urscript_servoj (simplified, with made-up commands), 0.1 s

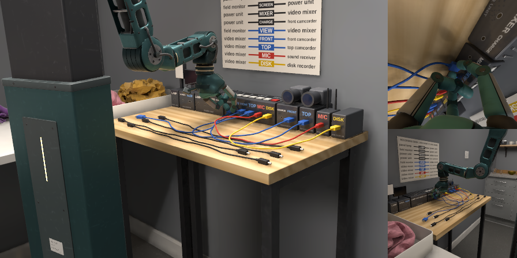R joints 5 9 91 0 -104 16, 502 -68 39, 54 -24 -81, 76 -28 59, 26, tips 0 29 107, 17 10 154, -13 7 153. Torso joints 773. Base. Camera -724 -786 355, 79 55 -26, 56 -83 -5
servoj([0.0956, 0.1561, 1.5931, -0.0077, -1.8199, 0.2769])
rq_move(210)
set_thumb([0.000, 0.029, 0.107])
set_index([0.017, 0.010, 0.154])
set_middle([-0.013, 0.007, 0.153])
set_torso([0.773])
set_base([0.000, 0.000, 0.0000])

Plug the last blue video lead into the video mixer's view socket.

servoj([0.0949, 0.1564, 1.5914, -0.0075, -1.8199, 0.2770])
rq_move(193)
set_thumb([0.000, 0.030, 0.106])
set_index([0.025, 0.015, 0.155])
set_middle([-0.020, 0.011, 0.153])
set_base([0.000, 0.000, -0.0001])
